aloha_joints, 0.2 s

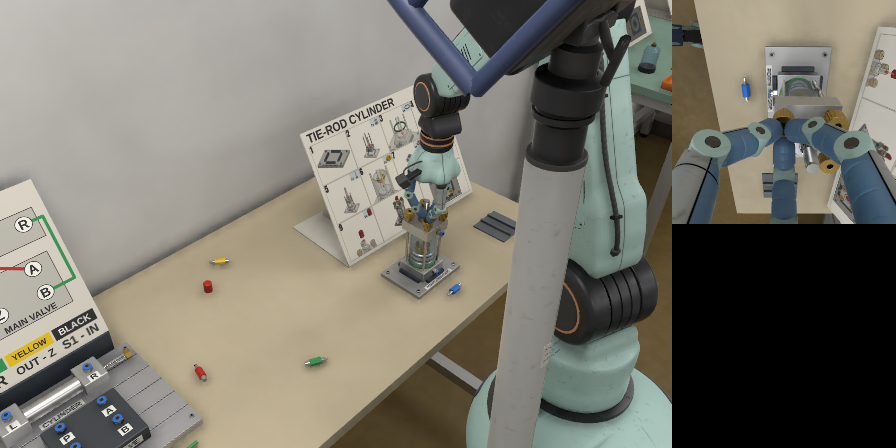R joints 13 12 122 1 41 8, 384 -85 182, 0 0 -100, 93 -36 0, 4, tips 0 -10 147, 8 5 147, -8 5 146. Torso joints 320. Base. Camera -307 653 916, 64 -47 -61, -60 -80 0
[0.219, 0.216, 2.131, 0.022, 0.722, 0.138, 0.03, 0.000, -0.010, 0.147, 0.008, 0.005, 0.147, -0.008, 0.005, 0.146, 0.320, 0.000, 0.000, 0.000]

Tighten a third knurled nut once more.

[0.218, 0.226, 2.140, 0.022, 0.704, 0.140, 0.03, 0.000, -0.010, 0.147, 0.009, 0.005, 0.147, -0.008, 0.005, 0.147, 0.320, 0.000, 0.000, 0.000]
